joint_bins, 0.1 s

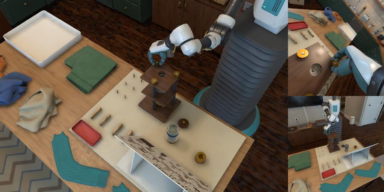R joints 51 -12 68 -43 -101 57, 604 -210 287, 1 0 -100, 45 -90 0, 18, tips 13 30 124, 25 61 125, 6 64 125, -10 42 56, -22 42 51. Torso joints 417. Base. Camera 1181 375 1199, -36 -44 -83, -74 67 -3

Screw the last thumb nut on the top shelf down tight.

128 128 128 128 128 128 9 124 117 134 130 135 131 128 134 131 128 128 128 128 128 128 128 128 128 128
